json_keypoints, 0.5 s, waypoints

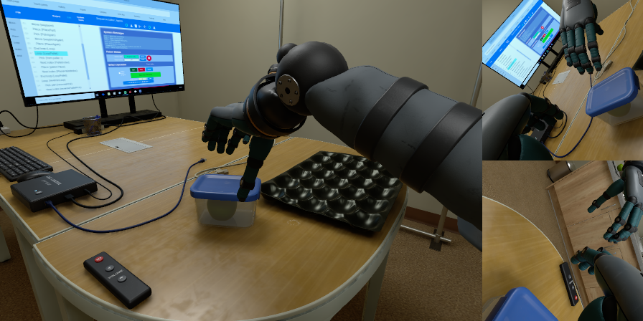R 451 -305 955, 37 -10 -92, 26 97 0, 96, tips 15 -31 112, 21 125 112, 4 125 113, -12 126 109, -29 121 88. L 528 -83 975, 27 -32 -91, -15 92 -37, 90, tips 15 6 124, 21 -99 125, 4 -100 125, -13 -100 122, -27 -99 105. Camera 564 331 1132, -10 -94 -33, -99 11 0
{"right": {"points": [406.5, -293.3, 1065.9, 435.9, -360.8, 954.9, 466.0, -248.8, 955.3], "thumb": [15.0, -31.3, 111.5], "index": [21.0, 124.7, 111.7], "middle": [3.9, 125.0, 112.8], "ring": [-12.5, 125.6, 109.0], "little": [-29.3, 121.1, 88.2]}, "left": {"points": [495.2, -44.8, 1083.5, 520.0, -32.2, 954.4, 536.3, -133.5, 994.8], "thumb": [14.6, 5.8, 124.2], "index": [20.6, -99.4, 125.2], "middle": [4.2, -99.7, 125.1], "ring": [-12.7, -99.7, 121.6], "little": [-27.3, -98.6, 105.3]}}

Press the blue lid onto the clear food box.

{"done": true}
